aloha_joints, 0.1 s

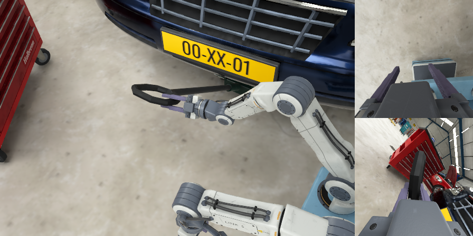R joints 3 34 108 -14 -44 -40, 938 -182 683, 98 11 -16, 20 -65 74, 26. L joints 10 -8 110 0 78 -10, 557 232 744, 0 0 -100, 0 -100 0, 80. Torso joints 280. Camera 328 534 1755, 38 -49 -78, -84 -54 -8
[0.168, -0.140, 1.914, 0.001, 1.369, -0.168, 1.00, 0.056, 0.597, 1.888, -0.242, -0.762, -0.693, 0.32, 0.280]

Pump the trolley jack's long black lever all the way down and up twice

[0.168, -0.140, 1.914, 0.001, 1.369, -0.168, 1.00, 0.058, 0.595, 1.890, -0.235, -0.768, -0.700, 0.00, 0.280]
